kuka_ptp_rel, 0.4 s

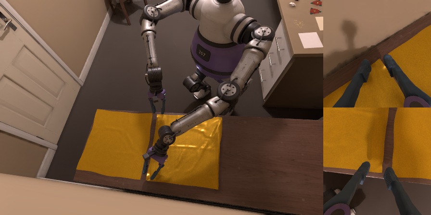R joints 106 -7 -120 61 111 -42 -155, 614 130 852, 36 37 -86, 64 -77 -6, 33. L joints 84 21 -90 32 52 -39 -126, 843 363 850, 78 23 -58, 34 -94 8, 30. Torso joints 105. Camera 754 577 1688, -17 -47 -87, -79 60 -17

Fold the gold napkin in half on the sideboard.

R: PTP_REL {A1 -2.88, A2 -3.50, A3 3.35, A4 -9.11, A5 1.74, A6 -9.24, A7 -10.37}
L: PTP_REL {A1 0.43, A2 -0.42, A3 -0.91, A4 -0.05, A5 -0.10, A6 -1.25, A7 -3.72}
L: GRIP(32.6)
